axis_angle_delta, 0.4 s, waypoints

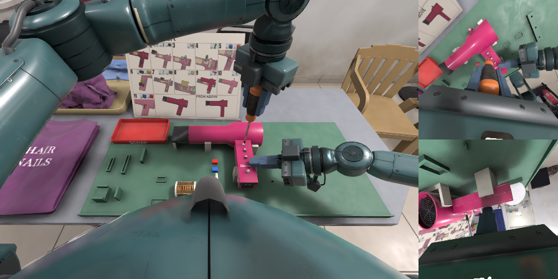R 354 -124 93, 24 86 -46, -96 27 0, 0. L 422 -103 235, 1 0 -100, -77 -64 0, 29. Base. Head 0 52. Camera 104 0 508, 62 0 -78, 0 -100 0

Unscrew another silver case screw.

right position: 0.0 -0.1 -0.3; rotation: -0.81 0.58 0.06 0.5
left position: -0.1 0.0 -0.7; rotation: 0.00 0.00 1.00 30.6; gripper: 0.0
